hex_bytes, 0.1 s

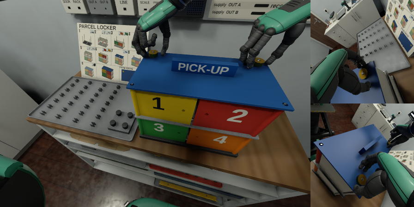R 271 189 314, 0 100 0, -99 0 -12, 44, tips 15 17 124, 24 76 125, 6 76 125, -10 40 66, -22 39 59. L -14 190 393, -1 100 -1, 100 0 -6, 44, tips 14 -17 124, 24 -76 125, 7 -77 125, -10 -40 66, -21 -39 60. Base. Head 15 40. Camera 479, -3 74 67, 100 4 0

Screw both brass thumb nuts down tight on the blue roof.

80F7F18008008008008F07FD8128008047E47FE7FF7EC8018008008008008008007FC80F7FD7F281080A8CC8057F48008088217FD80A81C801800800800800800800800800800800800
